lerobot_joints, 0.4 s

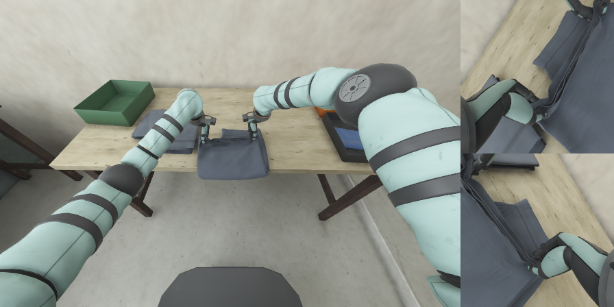R joints 115 24 -140 55 158 -46 27, 644 -99 849, -34 -8 -94, 91 22 -35, 0, tips 13 32 104, 18 44 105, 4 44 105. L joints 68 20 -26 63 72 -112 58, 626 108 846, -35 6 -94, -92 17 35, 0, tips 13 -32 104, 16 -44 105, 4 -45 105. Torso joints 197. Base. Head 0 40. Camera 172 0 1315, 64 0 -77, 0 -100 0
{"right_j1.pos": 115.4, "right_j2.pos": 23.6, "right_j3.pos": -139.6, "right_j4.pos": 55.1, "right_j5.pos": 157.8, "right_j6.pos": -45.9, "right_j7.pos": 27.4, "right_grip.pos": 0, "right_thumb_x.pos": 13.2, "right_thumb_y.pos": 31.9, "right_thumb_z.pos": 103.9, "right_index_x.pos": 17.7, "right_index_y.pos": 44.4, "right_index_z.pos": 104.7, "right_middle_x.pos": 3.6, "right_middle_y.pos": 44.4, "right_middle_z.pos": 104.7, "left_j1.pos": 67.9, "left_j2.pos": 19.6, "left_j3.pos": -25.6, "left_j4.pos": 63.5, "left_j5.pos": 71.7, "left_j6.pos": -112.4, "left_j7.pos": 58.5, "left_grip.pos": 0, "left_thumb_x.pos": 12.7, "left_thumb_y.pos": -31.7, "left_thumb_z.pos": 103.8, "left_index_x.pos": 16.2, "left_index_y.pos": -44.4, "left_index_z.pos": 105.2, "left_middle_x.pos": 3.5, "left_middle_y.pos": -44.6, "left_middle_z.pos": 104.9, "t1.pos": 197.1, "forward.pos": 0.0, "left.pos": 0.0, "turn_left.pos": 0.0, "pan.pos": 0.0, "tilt.pos": 40.0}

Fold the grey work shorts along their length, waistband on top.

{"right_j1.pos": 111.2, "right_j2.pos": 22.4, "right_j3.pos": -136.0, "right_j4.pos": 49.7, "right_j5.pos": 154.9, "right_j6.pos": -50.0, "right_j7.pos": 30.4, "right_grip.pos": 0, "right_thumb_x.pos": 14.5, "right_thumb_y.pos": 49.0, "right_thumb_z.pos": 96.8, "right_index_x.pos": 16.4, "right_index_y.pos": 33.5, "right_index_z.pos": 99.9, "right_middle_x.pos": 4.1, "right_middle_y.pos": 39.5, "right_middle_z.pos": 102.3, "left_j1.pos": 69.6, "left_j2.pos": 18.2, "left_j3.pos": -26.3, "left_j4.pos": 56.3, "left_j5.pos": 69.5, "left_j6.pos": -107.6, "left_j7.pos": 53.8, "left_grip.pos": 0, "left_thumb_x.pos": 14.5, "left_thumb_y.pos": -49.0, "left_thumb_z.pos": 96.6, "left_index_x.pos": 16.4, "left_index_y.pos": -32.3, "left_index_z.pos": 100.1, "left_middle_x.pos": 3.7, "left_middle_y.pos": -39.5, "left_middle_z.pos": 102.0, "t1.pos": 198.7, "forward.pos": 0.0, "left.pos": 0.0, "turn_left.pos": 0.0, "pan.pos": 0.0, "tilt.pos": 39.9}
